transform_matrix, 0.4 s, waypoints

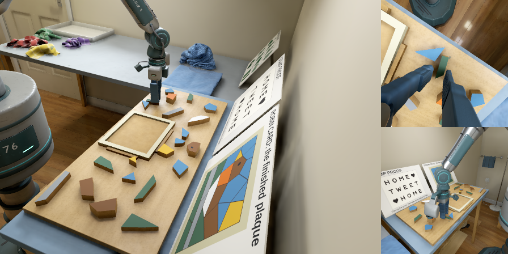R 300 510 47, 0 -1 -100, -49 87 -1, 26. Camera 887 -199 554, -41 71 -58, 83 55 9
matrix: -0.872 -0.490 0.005 0.300 -0.490 0.872 -0.005 0.510 -0.002 -0.007 -1.000 0.047; gripper: 0.026

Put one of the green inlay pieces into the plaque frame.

matrix: -0.876 -0.483 0.004 0.300 -0.483 0.876 -0.006 0.510 -0.001 -0.007 -1.000 0.030
